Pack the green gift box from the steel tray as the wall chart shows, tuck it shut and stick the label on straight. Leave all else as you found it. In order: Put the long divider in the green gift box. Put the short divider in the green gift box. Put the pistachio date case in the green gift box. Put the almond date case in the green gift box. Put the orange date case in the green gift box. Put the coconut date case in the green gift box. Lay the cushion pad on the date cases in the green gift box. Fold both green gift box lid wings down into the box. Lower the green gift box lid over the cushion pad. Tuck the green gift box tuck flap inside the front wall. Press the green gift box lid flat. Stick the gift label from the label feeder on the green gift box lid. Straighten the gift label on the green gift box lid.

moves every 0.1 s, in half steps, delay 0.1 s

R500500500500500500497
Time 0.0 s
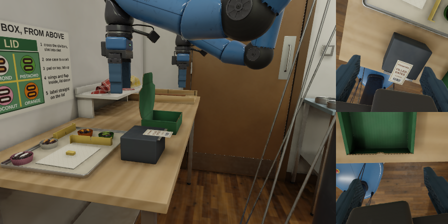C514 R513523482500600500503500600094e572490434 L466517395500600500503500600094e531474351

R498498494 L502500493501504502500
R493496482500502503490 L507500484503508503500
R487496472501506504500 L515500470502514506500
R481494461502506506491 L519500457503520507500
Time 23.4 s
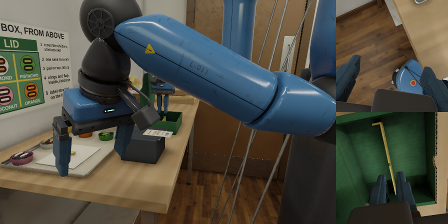C514 R493552475500600500598500480016e551510423 L465539336476594525572500569094e555510320

R497490461
R497488451
R495486443
R493486431
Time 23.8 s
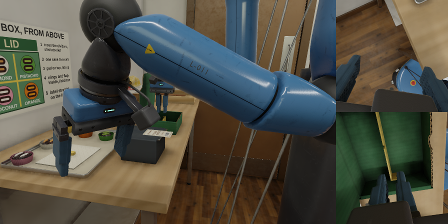C514 R492549466500600500598500480016e555509421 L465539335476594525572500569094e555510320

R491486422
R489488414
R487488408503498500500
R483490406
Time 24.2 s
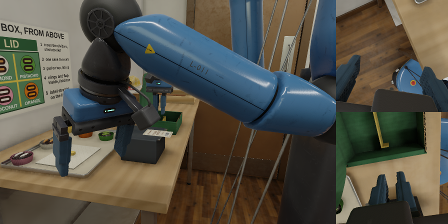C514 R490546448501600501598500481016e562508422 L465539335476594525572500569094e555510320

R475494415503500500500
R464498426503500500500
R441500440502500499500
R419502447502500499500
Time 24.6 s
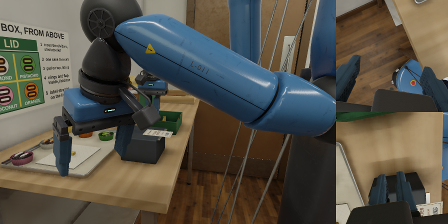C514 R484545430501600505598500481016e562508428 L466539335476594525572500569094e555510320

R406502463503502500500
R404500480503502500500
R405500500504500499500
R410502516504500499503
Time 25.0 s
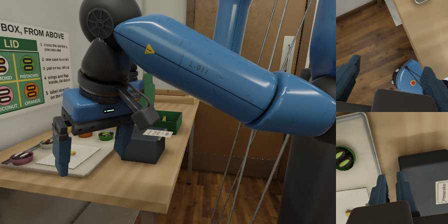C514 R463546423502600508598500481016e541510427 L465539335476594525572500569094e555510320

R412504527504500499500
R411508533506500501500
R412510537506500501496
R413510539
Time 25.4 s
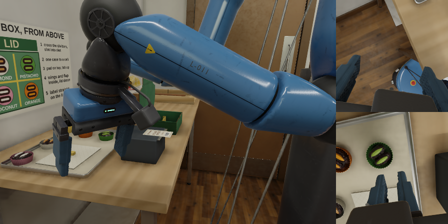C514 R443547429503599512598499480019e522506426 L465539335476594525572500569094e555510320

R413510539503500500500
R415512541
R416514545
R420514547
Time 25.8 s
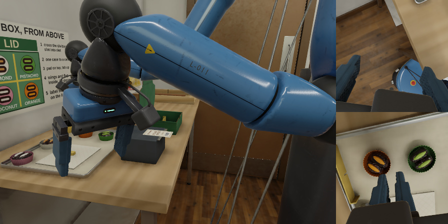C514 R424550438504599513598499480014e504499428 L465539335476594525572500569094e555510320

R429516542
R438518535
R448518524
R457516517
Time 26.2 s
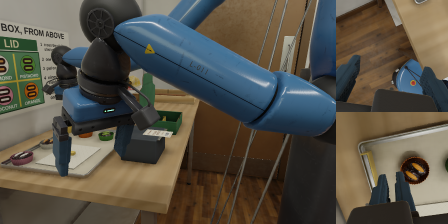C514 R409554447504599513598499480014e488488432 L465539336476594525572500569094e555510320

R469518509
R477518506
R487510503
hold
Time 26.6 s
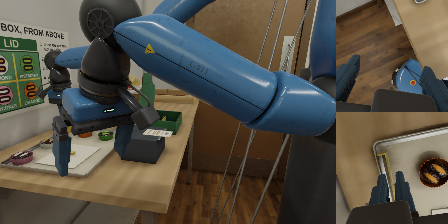C514 R402558449504599513598499480014e477478434 L465539335476594525572500569094e555510320

R499500498
hold
hold
R498508501
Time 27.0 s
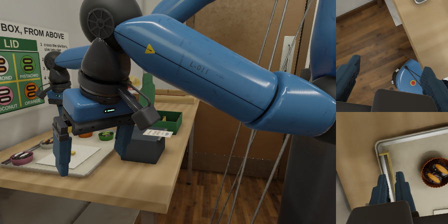C514 R402558449503599513598500480014e477477434 L465539335476594525572500569094e555510320

R498518501
R498522501
R498524501
R498522504
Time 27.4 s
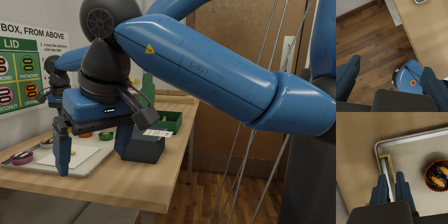C514 R402562449503599513598499480014e474474434 L465539335476594525572500569094e555510320

R503516503e463442505
Re478464502
Re493488501
Re500496500
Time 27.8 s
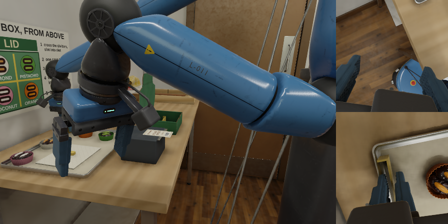C514 R402565449503599514598500480014e467463435 L465539335476594525572500569094e555510320

Re502500499
Re503500500
Re502500499
Re502498499
Re502498499
R500498500500500500486
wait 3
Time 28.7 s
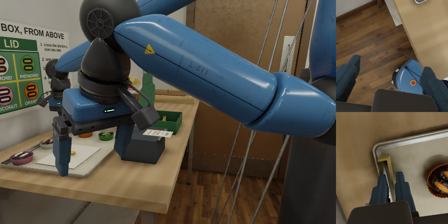C514 R402565449503599513598500480014e467463435 L465539335476594525572500569094e555510320

hold
hold
hold
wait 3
R497498500500498500500
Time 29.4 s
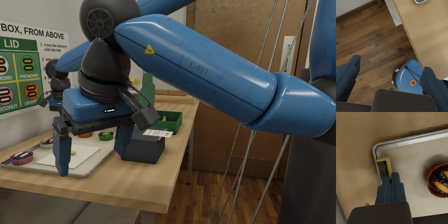C514 R402565449503599514598500480002e467463435 L465539335476594525572500569094e555510320

R494494499e512520498
R493490498500498500500e515524496
R493488498500496500500
R496484498500496500500
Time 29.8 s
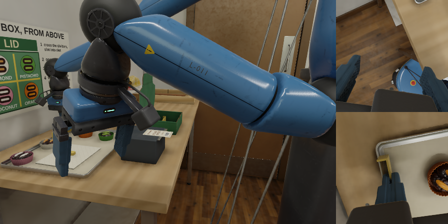C514 R401564449503599514598500482002e469466435 L465539335476594525572500569094e555510320

R495478497501494502500
R503480495
R506476495500494500500
R511474494500494500500
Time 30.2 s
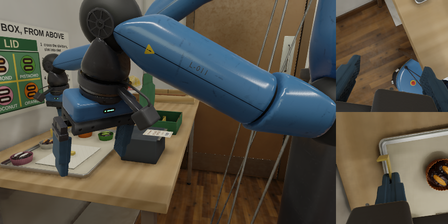C514 R400560448502599514599500485002e474475434 L465539335476594525572500569094e555510320

R513472494500494500500
R518470493
R521470494500496500500
R521474494500494500500
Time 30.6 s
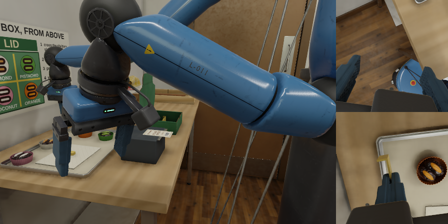C514 R403553447501599514599500489002e481483433 L465539335476594525572500569094e555510320

R521478494
R519480495500498497500
R515484496500498497500
R510490497500498500500
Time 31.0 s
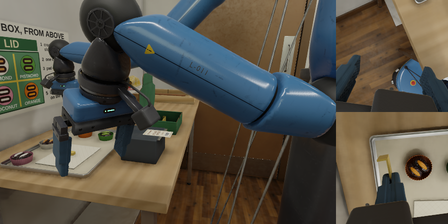C514 R408548445501599514600500492002e487488432 L465539335476594525572500569094e555510320

hold
R503498500
R500498500
hold
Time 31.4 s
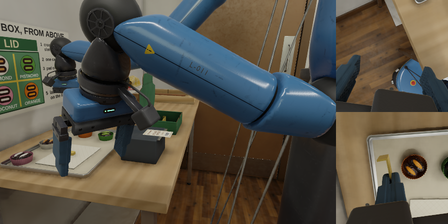C514 R409547445501599514600500493002e488489432 L465539335476594525572500569094e555510320

hold
R508498494500496500500
R517496489500492500500
R524496486500488500500
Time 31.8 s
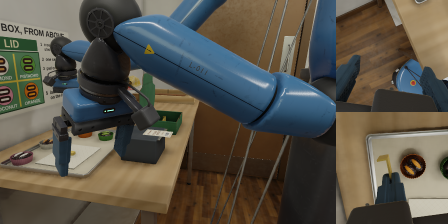C514 R410547444501599514600500495002e489490431 L465539335476594525572500569094e555510320

R531496481500486500500
R535494477500484500500
R538494474499482498500
R543494470499478498500
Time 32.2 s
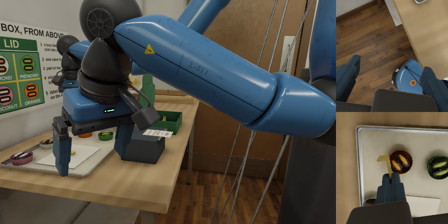C514 R417545440499599514600500507002e496495430 L465539335476594525572500569094e555510320

R549494468500476500500
R555494469500474500500
R557494469499472498500
R557494472499472498500
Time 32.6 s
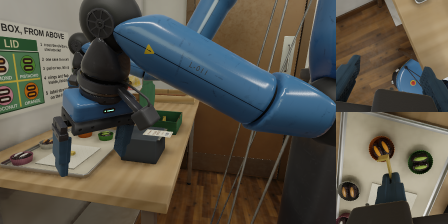C514 R428544433496599513597500526002e507501427 L465539335476594525572500569094e555510320

R557494475499470498500
R556496480499470498500
R556496486499470498500
R555496492499470498500
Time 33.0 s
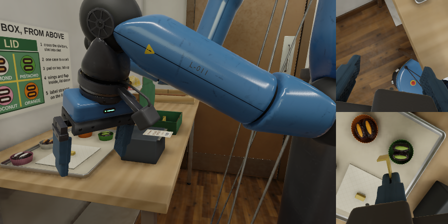C514 R441543428494599511588500548002e520506426 L465539335476594525572500569094e555510320

R555498494499472498500
R554500497499472498500
R553500499499470498500
R553500499499470498500
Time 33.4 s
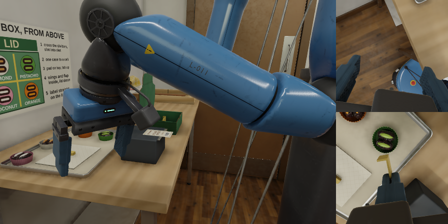C514 R453542427492599509575500566002e532509427 L465539335476594525572500569094e555510320

R553500499499472498500
R552498501499472498500
R551498500499470498500
R551500500500470497500
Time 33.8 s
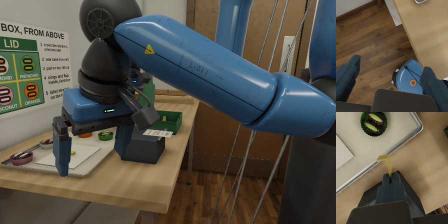C514 R465542427491599506558500582002e544510428 L465539335476594525572500569094e555510320

R548502502499470496500
R547502511497470497500
R549504525497468497500
R549506551499468496500
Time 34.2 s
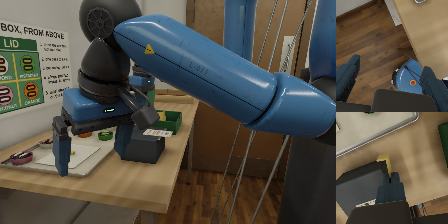C514 R476542428492600503537500593002e554510428 L465539335476594525572500569094e555510320

R546510573501472494500
R535512582499482496500
R525514582500492497500
R517514584
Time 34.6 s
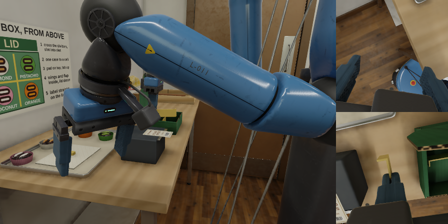C514 R485545444495600500520501598002e561509424 L466539335476594525572500569094e555510320

R513516587
R508514583
R506514575503502503500
R503514567504502505500
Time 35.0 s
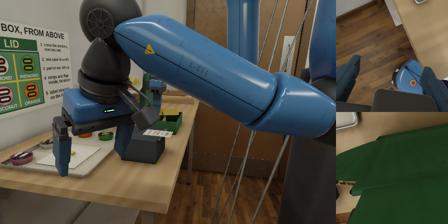C514 R487548462495600500519501598002e557509422 L465539335476594525572500569094e555510320

R501514561502500506500
R501512553503500507500
R500510544503502507500
R498506535502500506500
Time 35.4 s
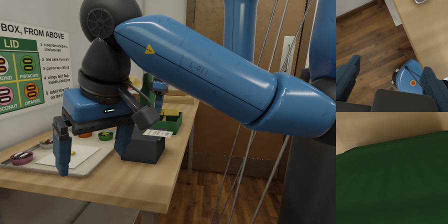C514 R488551475489599502519500598002e553510422 L465539336476594525572500569094e555510320

R499504527502500506500
R500502516
hold
hold
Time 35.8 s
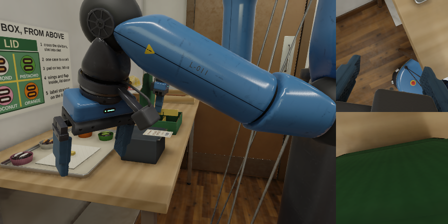C514 R488552479486599502520500598002e551510423 L465539336476594525572500569094e555510320

hold
R500502500
R499506498
R499510498
R499510498
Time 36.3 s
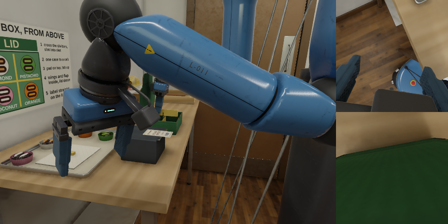C514 R487553479486599503520500598002e552510423 L465539335476594525572500569094e555510320

R499510498
R499510498
R500510500
R500510500
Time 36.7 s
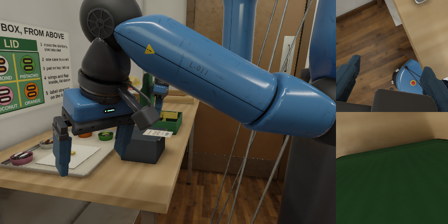C514 R487555479486599503520500598002e552510422 L465539335476594525572500569094e555510320

R499510498
R500508497
hold
R500500500
